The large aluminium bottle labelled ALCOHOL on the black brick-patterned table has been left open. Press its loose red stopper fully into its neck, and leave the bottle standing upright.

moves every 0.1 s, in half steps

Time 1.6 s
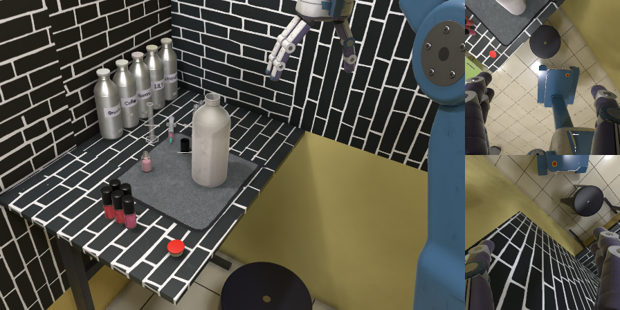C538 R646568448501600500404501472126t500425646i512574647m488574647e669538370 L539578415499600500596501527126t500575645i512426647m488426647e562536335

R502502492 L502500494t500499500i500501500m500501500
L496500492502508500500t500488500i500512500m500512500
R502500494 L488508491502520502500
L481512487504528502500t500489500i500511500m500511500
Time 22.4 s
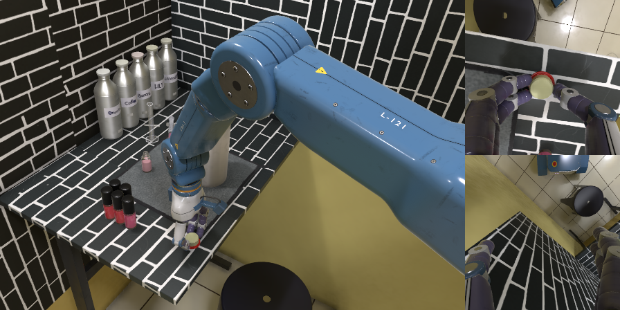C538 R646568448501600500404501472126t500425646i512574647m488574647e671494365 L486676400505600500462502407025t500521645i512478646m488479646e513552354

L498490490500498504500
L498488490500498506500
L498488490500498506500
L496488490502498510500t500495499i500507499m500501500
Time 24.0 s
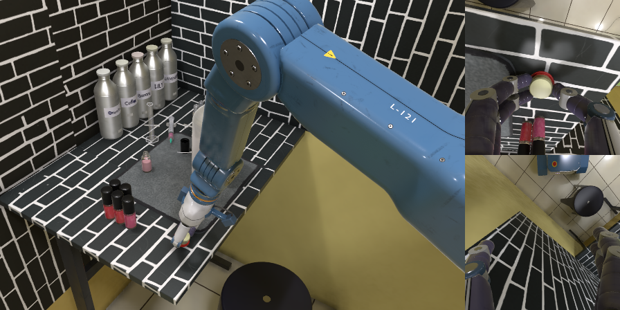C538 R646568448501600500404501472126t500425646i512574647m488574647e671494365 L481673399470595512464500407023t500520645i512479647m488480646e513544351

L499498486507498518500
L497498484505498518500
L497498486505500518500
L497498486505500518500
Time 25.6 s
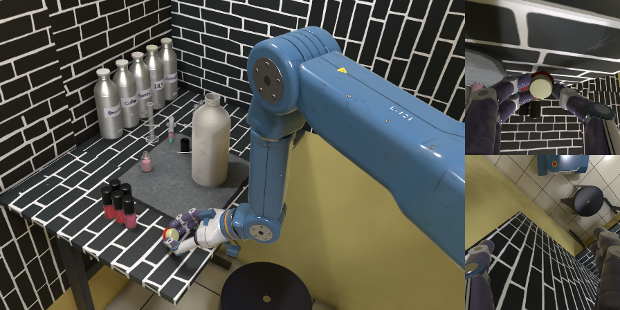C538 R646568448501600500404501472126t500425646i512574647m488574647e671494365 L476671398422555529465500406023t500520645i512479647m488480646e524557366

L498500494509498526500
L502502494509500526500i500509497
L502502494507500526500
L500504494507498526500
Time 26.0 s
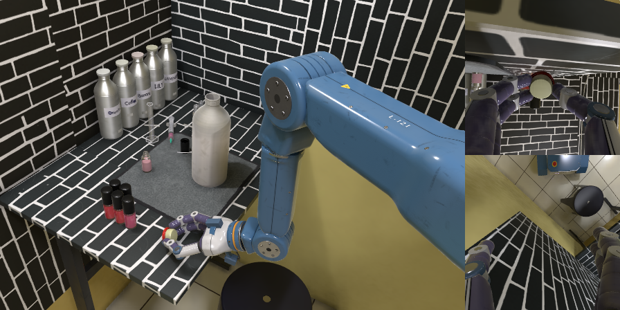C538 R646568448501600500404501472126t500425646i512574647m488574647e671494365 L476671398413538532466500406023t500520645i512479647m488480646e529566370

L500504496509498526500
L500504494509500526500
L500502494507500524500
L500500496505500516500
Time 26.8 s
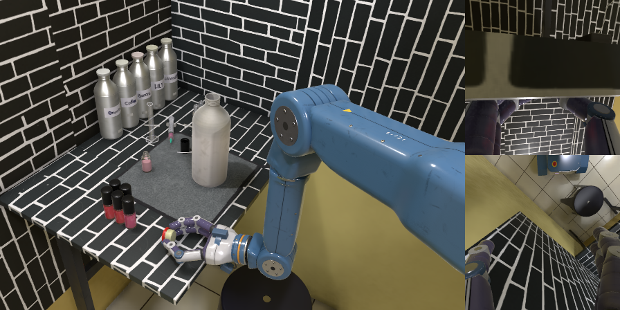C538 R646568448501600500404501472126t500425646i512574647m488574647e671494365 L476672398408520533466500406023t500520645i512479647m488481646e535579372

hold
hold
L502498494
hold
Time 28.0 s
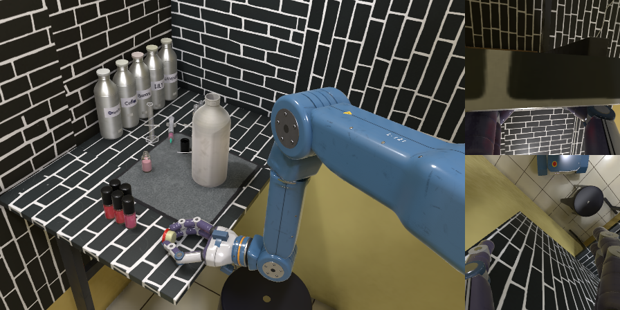C538 R646568448501600500404501472126t500425646i512574647m488574647e671494365 L476673397408520533466500406023t500520645i512479647m488480646e535580372

hold
Lt500496499i500507498m500501500
Lt500498500i500502500m500501500
Lt500501500i500499500m500499500
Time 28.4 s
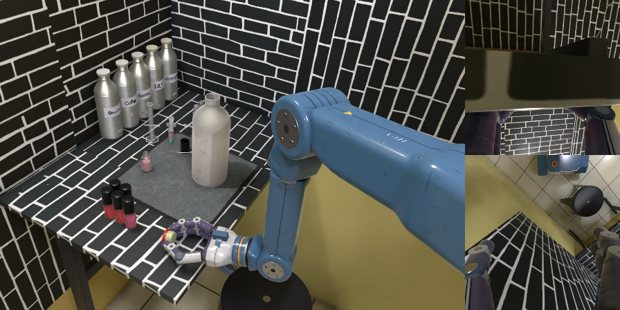C538 R646568448501600500404501472126t500425646i512574647m488574647e671494365 L476673397408520533466500406023t500520645i512479647m488480646e535581372

Lt500503500i500497500m500496500
Lt500505500i500495500m500494500
Lt500511500i500491500m500489501
Lt500509500i500493500m500492501
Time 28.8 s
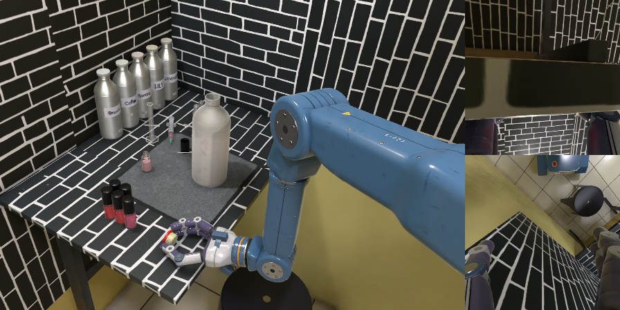C538 R646568448501600500404501472126t500425646i512574647m488574647e671494365 L476673397408520533466500406038t500528646i512473647m488473646e535581372

Lt500506500
Lm500499500
hold
hold
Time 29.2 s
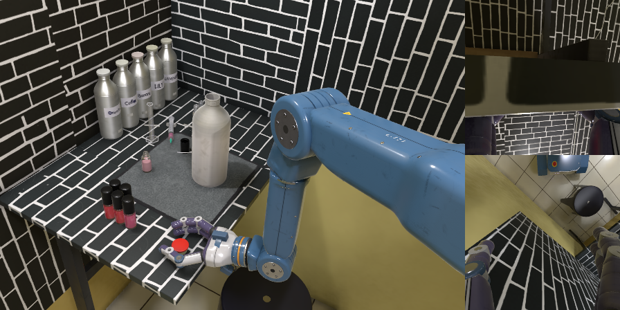C538 R646568448501600500404501472126t500425646i512574647m488574647e671494365 L476673397408520533466500406044t500531646i512470647m488470647e535581372

hold
hold
hold
L500488496500500498500t500504500i500497499m500496500
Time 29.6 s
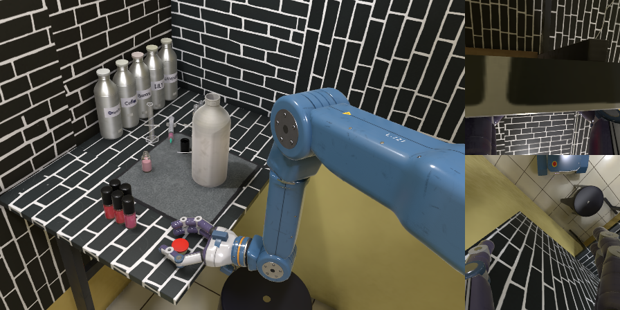C538 R646568448501600500404501472126t500425646i512574647m488574647e671494365 L476673397408520533466500406044t500531646i512470647m488470647e535581372

L500478496500500496500
L500472496498500492500t500503500
L500472496495500486500i500498500
L500476496493502480500
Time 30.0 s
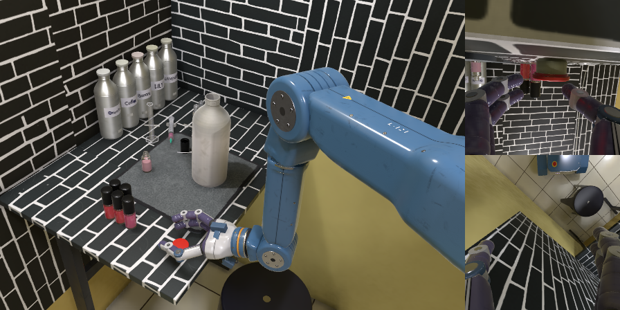C538 R646568448501600500404501472126t500425646i512574647m488574647e671494365 L476668398410528533466500406051t500535646i512467646m488467647e532573372

L500482494491502474500
L500484492489502472500
L502486492489500470500
L502488494489500470500
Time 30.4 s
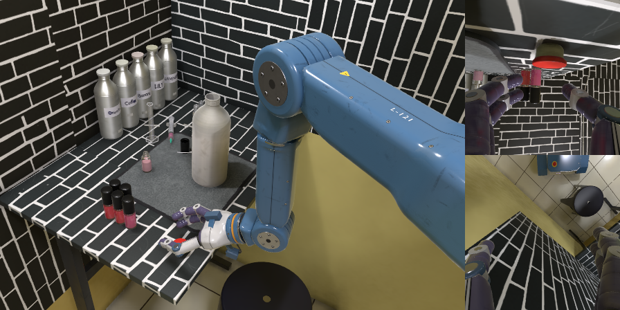C538 R646568448501600500404501472126t500425646i512574647m488574647e671494365 L477667397418548531465500406051t500535646i512466646m488467647e526559368

L500492494489500470500
L498494492489502472500
L498494492489502472500
L500494492489502470500
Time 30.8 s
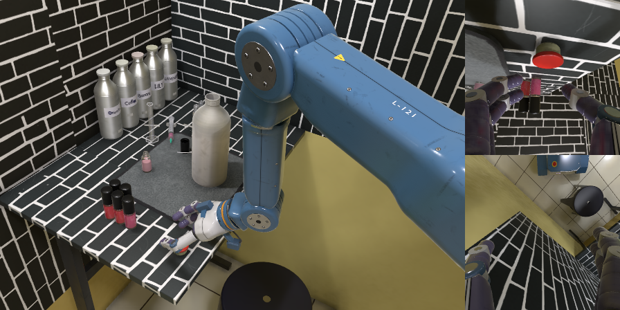C538 R646568448501600500404501472126t500425646i512574647m488574647e671494365 L477666397430566527464500407051t500535646i512466646m488467647e520549360

L500496492489500470500
L500496492489500472500
L498496492489500472500
L498496490489500474500
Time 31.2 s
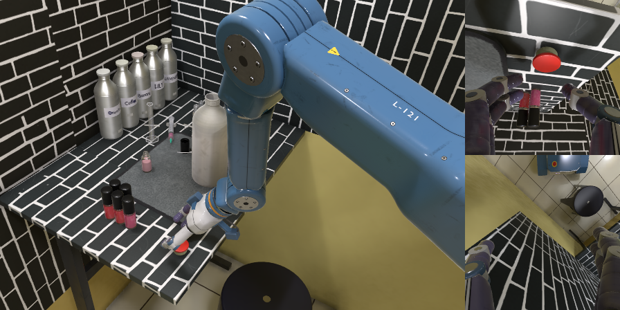C538 R646568448501600500404501472126t500425646i512574647m488574647e671494365 L478667396443579523463500407051t500535646i512466646m488467647e514543352

L497498488491500476500
L499500486491500480500
L501500484491500482500
L503500486491502482500
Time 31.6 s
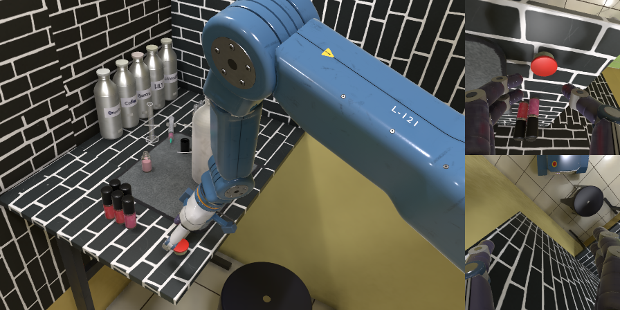C538 R646568448501600500404501472126t500425646i512574647m488574647e671494365 L478667395457589517463500407051t500535646i512466646m488467647e511541347

L503500486493502484500
L503502486493500484500
L503502484491500484500
L503502486491500484500
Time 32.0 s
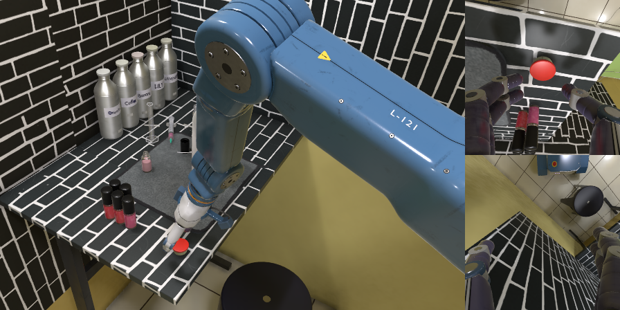C538 R646568448501600500404501472126t500425646i512574647m488574647e671494365 L479668395468594513462500408051t500535646i512466646m488467647e509541344

L505502486493502484500
L505502486493502484500
L505500486493500484500
L505500486493500484500
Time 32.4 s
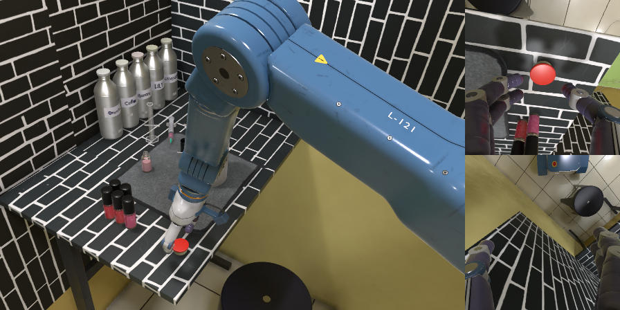C538 R646568448501600500404501472126t500425646i512574647m488574647e671494365 L479669395479597509461501408051t500535646i512466646m488467647e508542344

L505498486493502484500
L503498486491502484500
L503498486493500484500
L503498486493500486500
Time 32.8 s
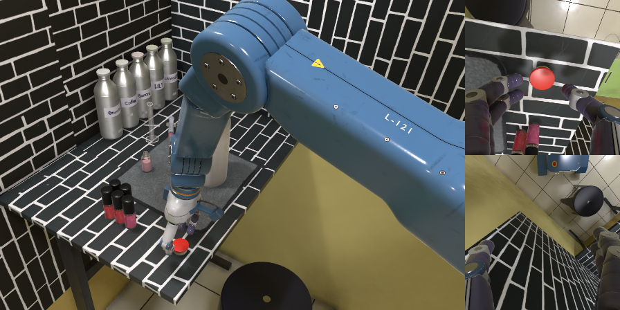C538 R646568448501600500404501472126t500425646i512574647m488574647e671494365 L480670394491599505460501408051t500535646i512466646m488467647e508544344

L503498488493500486500
hold
L502494490498500496500
hold
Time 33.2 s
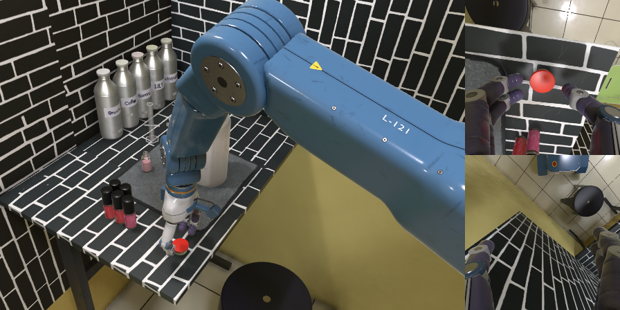C538 R646568448501600500404501472126t500425646i512574647m488574647e671494365 L480670394497600503460501409051t500535646i512466646m488467647e508545345

hold
L501506488
L501516488
L502522490
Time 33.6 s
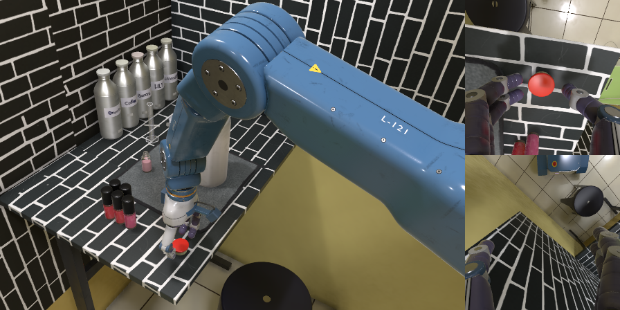C538 R646568448501600500404501472126t500425646i512574647m488574647e671494365 L480673394497600503460501409051t500535646i512466646m488467647e508547346

L500518492500500502500
L500514490
L502510490
L502504490
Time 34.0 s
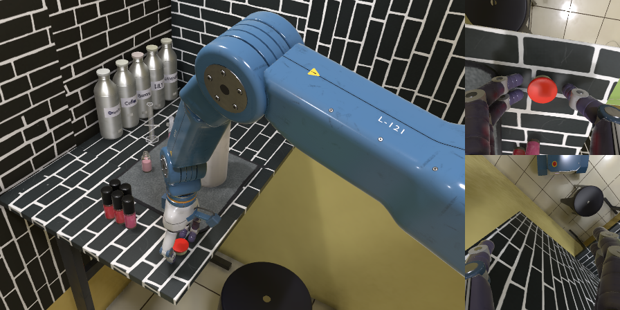C538 R646568448501600500404501472126t500425646i512574647m488574647e671494365 L480676394496600503459501409051t500535646i512467646m488467647e509549348

L501502488
Li500499501
hold
hold
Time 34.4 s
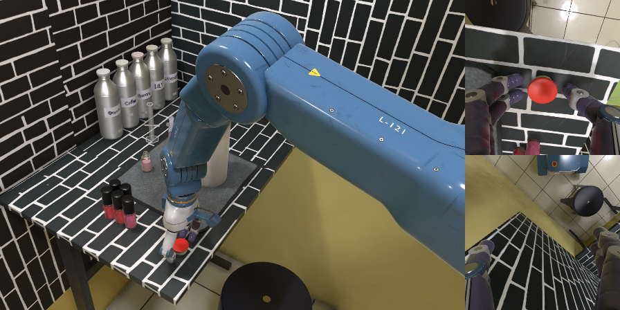C538 R646568448501600500404501472126t500425646i512574647m488574647e671494365 L480676394496600503459501409051t500535645i512467646m488467647e509549348

L501500488t500495500i500504501m500505500
L503498486
Lm500505500
Lt500495500i500505500m500505500
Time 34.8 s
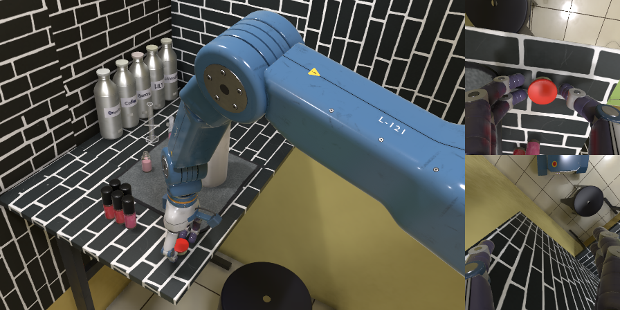C538 R646568448501600500404501472126t500425646i512574647m488574647e671494365 L481676394497600503459502409043t500530646i512469646m488471647e508549348

L499498488t500495500i500505500m500505500
Lt500495500m500505500
Lt500495500i500505500m500505500
Lt500495500i500505500m500505500
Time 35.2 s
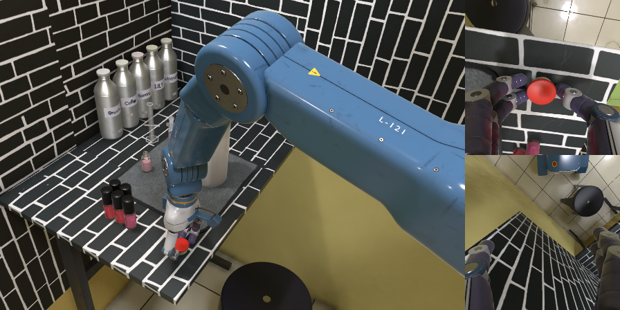C538 R646568448501600500404501472126t500425646i512574647m488574647e671494365 L481676394497600503459502409034t500525646i512472646m488476647e509549348

Lt500495500m500505500
Lt500501500i500505500m500499500
Li500505500
hold
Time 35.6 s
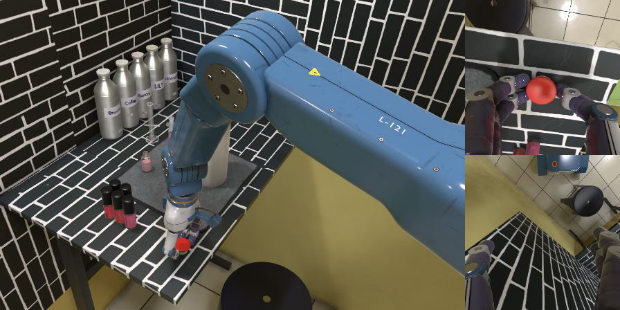C538 R646568448501600500404501472126t500425646i512574647m488574647e671494365 L481676394496600503459501409030t500524646i512476646m488477647e509549348

Li500505500
L499494488
L499492486i500504500
L497490488t500498500i500500499m500501500
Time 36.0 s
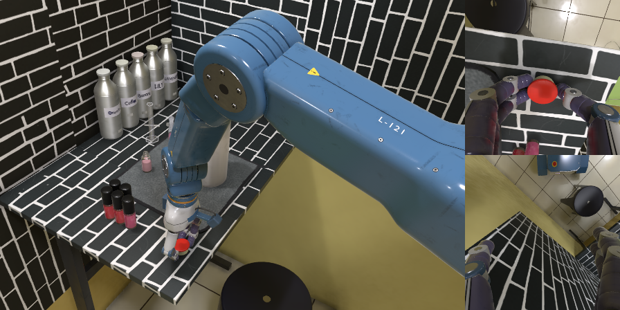C538 R646568448501600500404501472126t500425646i512574647m488574647e671494365 L481676394496600503459501409030t500525646i512480646m488476647e508549347

L498488490t500494499i500502499m500504499
L500486490t500493498i500502499m500505499
L500486490t500496499i500502500m500504499
L500490490i500503500
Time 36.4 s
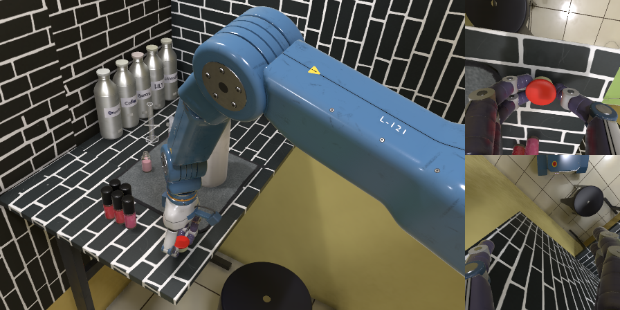C538 R646568448501600500404501472126t500425646i512574647m488574647e671494365 L481674394496600503459501409025t500522645i512479646m488479646e508548347

hold
Li500504499
hold
hold
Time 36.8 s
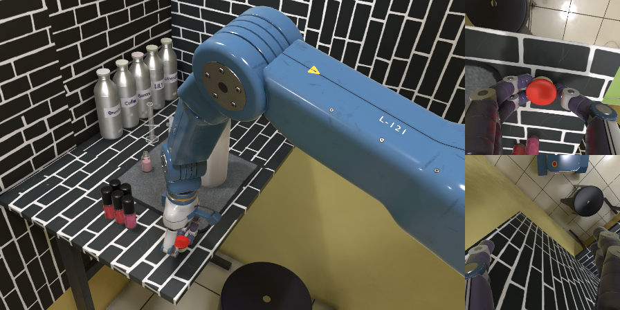C538 R646568448501600500404501472126t500425646i512574647m488574647e671494365 L481674394496600503459501409025t500522645i512480646m488479646e508548347

Lt500497499
hold
L502494490
Lm500502500
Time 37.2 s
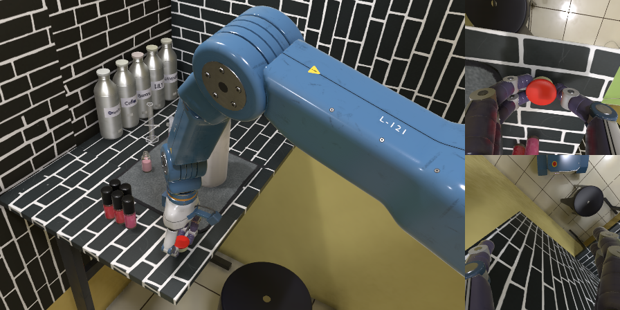C538 R646568448501600500404501472126t500425646i512574647m488574647e671494365 L481674394496600503459501409025t500522645i512480646m488480646e508548347

Li500504499
hold
hold
L500492494
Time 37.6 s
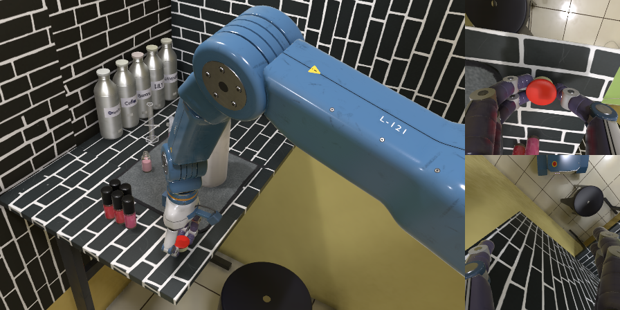C538 R646568448501600500404501472126t500425646i512574647m488574647e671494365 L481674394496600503459501409025t500522645i512480646m488480646e508548347

L500488502498504502500
L500488510500508502500
L499488518500510502500
L499486528500512502500
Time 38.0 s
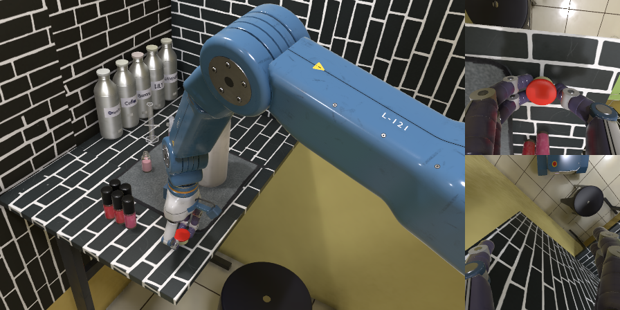C538 R646568448501600500404501472126t500425646i512574647m488574647e671494365 L481673398496600503455501411025t500522645i512480646m488480646e510548349

L500484534500516502500
L498486538500518502500
L496488540502518504500t500496499
L498490542502518504500
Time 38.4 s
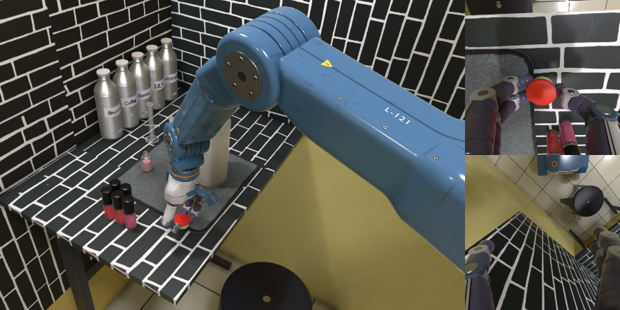C538 R646568448501600500404501472126t500425646i512574647m488574647e671494365 L480671407495600504444501417025t500522645i512480646m488480646e514549355

L502490544502518504500i500505499
L502488540502518502500
L502486536502518502500
L499486532502514502500
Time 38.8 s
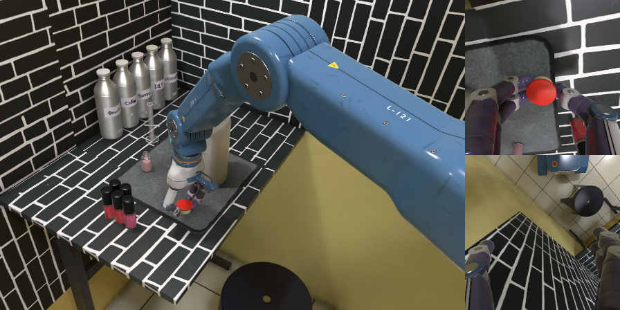C538 R646568448501600500404501472126t500425646i512574647m488574647e671494365 L481669419495600506432501426025t500522645i512480646m488480646e518552360

L499488524502512502500t500497500i500504499
L501488514500508502500t500498500
L498488506500506502500
Li500503499m500500499
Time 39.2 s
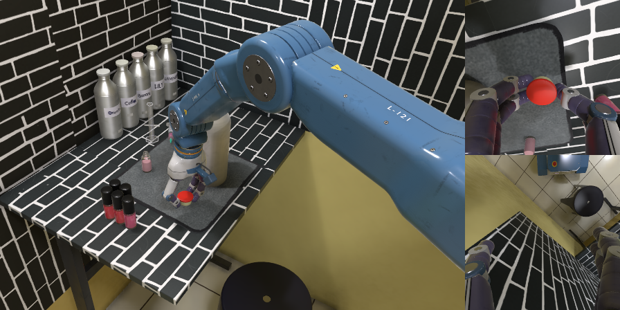C538 R646568448501600500404501472126t500425646i512574647m488574647e671494365 L481667423495600507428501431025t500522646i512480646m488480646e521554362

Lt500498500i500502500m500499500
Lt500499500i500501500
hold
hold
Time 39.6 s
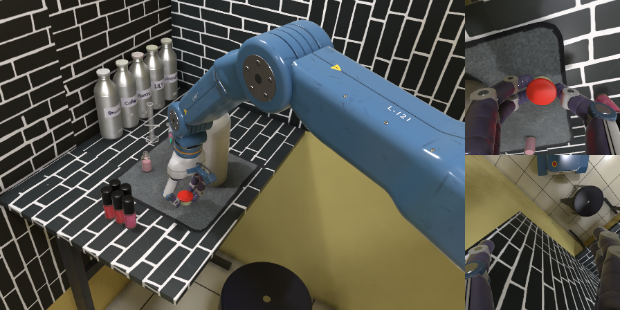C538 R646568448501600500404501472126t500425646i512574647m488574647e671494365 L481667423495600507428501431026t500522646i512479647m488479646e521554362

R502500496 L500490492
Re486514551 L500482492t500500499e513538519
Re484504553 L500472490e513528519
Re484496553 L502466490i500501500e513520519
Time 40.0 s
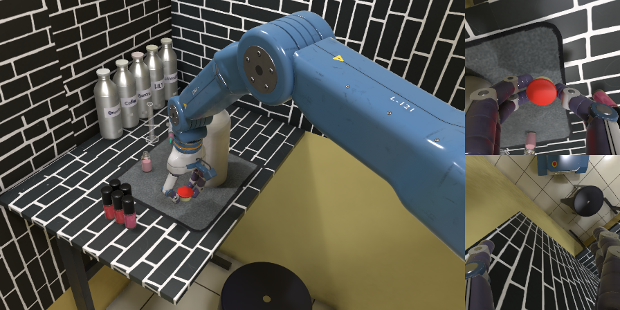C538 R646568448501600500404501472126t500425646i512574647m488574647e671492366 L481664423495600507428501431027t500523645i512480647m488479646e521552362

Re485496555 L502464490t500497500i500502499m500501500e513518519
Re485494555 L500460492t500495499i500504499m500503499e513514519
Re485494555 L500460490i500505498m500504499e513514519
Re485498555 L500462490e513518519
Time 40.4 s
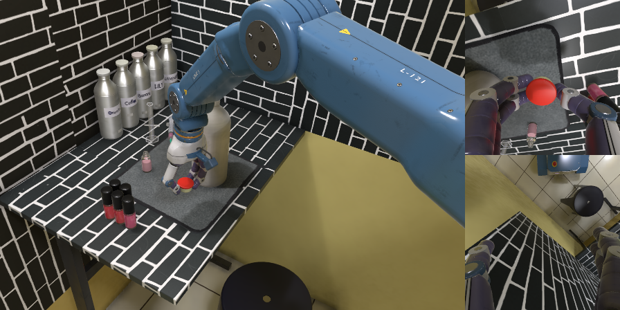C538 R646568448501600500404501472126t500425646i512574647m488574647e670486367 L481657423495600507428501431025t500522645i512480646m488480646e521544362

Re484502553 L500466490i500504499m500502500e513522519
R502496496 L500476490t500497499m500501500
Re486518549 L500486490t500498499i500502499m500500501e513542519
Lt500499500i500502500
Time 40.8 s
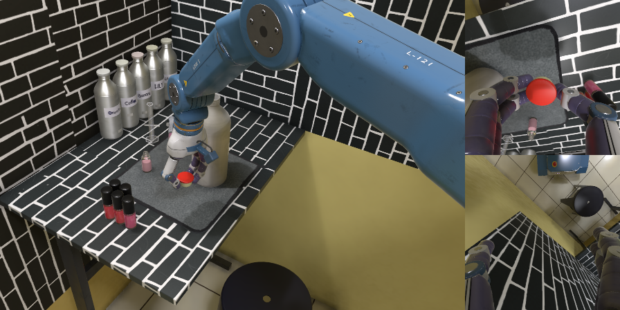C538 R646568448501600500404501472126t500425646i512574647m488574647e670482368 L481653423495600507428501431025t500522645i512480646m488480647e520540362

hold
Lm500501499
Lt500499500m500500499
L500494490
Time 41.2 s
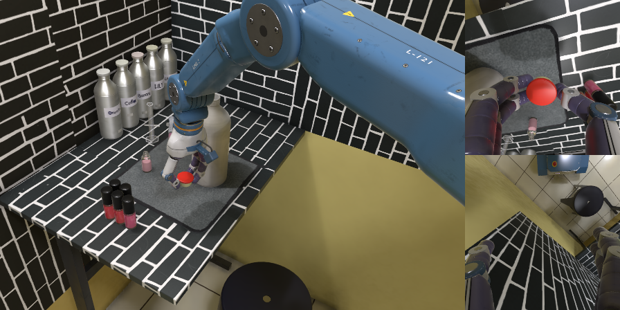C538 R646568448501600500404501472126t500425646i512574647m488574647e670482369 L481653423495600507428501431025t500523646i512480647m488480646e521540362

L500482492i500501500m500499500
L502468494
L506460494500502502500
L508458492
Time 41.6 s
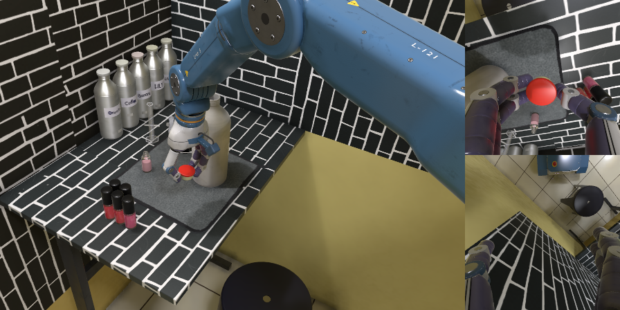C538 R646568448501600500404501472126t500425646i512574647m488574647e670482369 L482648424494600508427501432026t500523646i512479647m488480646e521536361

L512458493500504502500t500499500
L516458493500504502500
L520460497500506502500
L522462499500508502500
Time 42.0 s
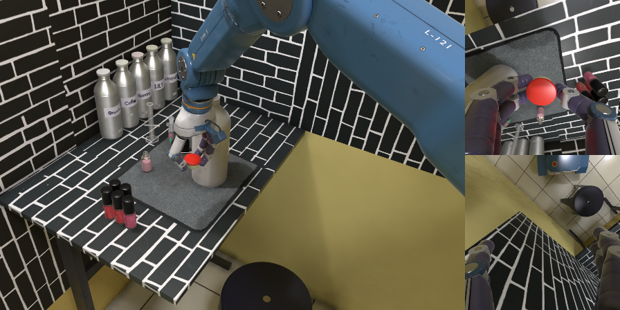C538 R646568448501600500404501472126t500425646i512574647m488574647e670482369 L485640425494599509424501435026t500523646i512479647m488480646e522528359

L526462501500508502500
L526460501500508502500
L526462503500508502500
L524466507502510502500
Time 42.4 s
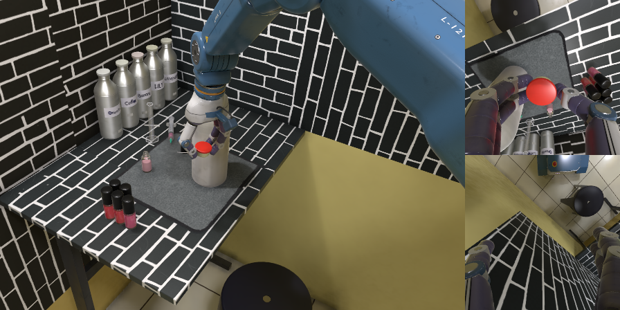C538 R646568448501600500404501472126t500425646i512574647m488574647e670482369 L491633427493599510420501440026t500523646i512479647m488480646e524522358

L525466511502510502500
L525468513502508500500
L523468515502508500500
L523470517502510502500
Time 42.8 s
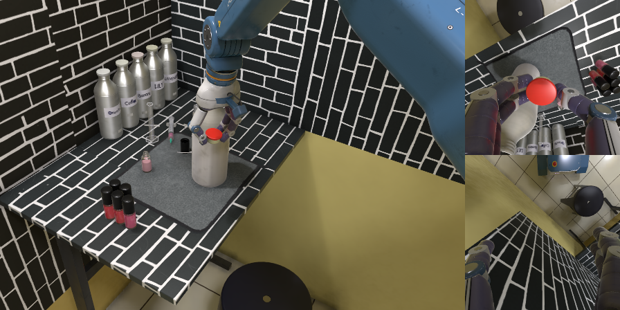C538 R646568448501600500404501472126t500425646i512574647m488574647e670482368 L496627431494599512416501446026t500523646i512479647m488480646e528518359

L521470517502510502500
L519472517502508502500
L517474515502506502500
L515474513502506502500
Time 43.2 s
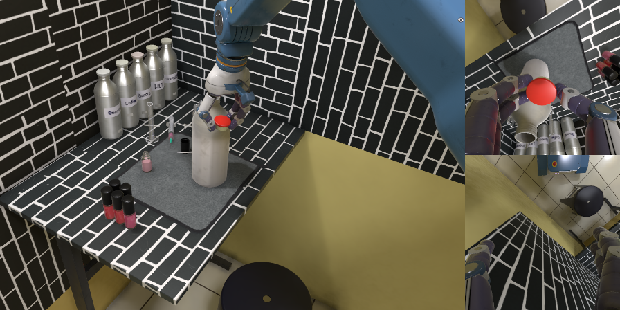C538 R646568448501600500404501472126t500425646i512574647m488574647e670482368 L500621436493599514413501451026t500523646i512479647m488480646e532515360

L513476511500506500500
L512478509500504500500
L508482506
L506484502502502502500
